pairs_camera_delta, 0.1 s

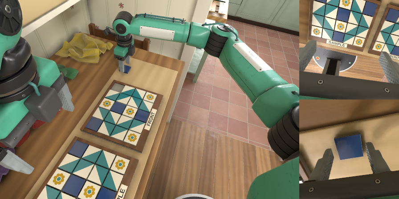R -119 -165 826, -9 62 78, 33 -72 61, 57. L -174 56 294, -9 62 78, 25 -74 62, 110. Base. Camera 1435, 9 -62 -78

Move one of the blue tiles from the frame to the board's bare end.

R: position x=-1 y=+7 z=+9 | L: position x=+0 y=+0 z=+0 | base forward=+0 left=+0 turn_left=+0.0
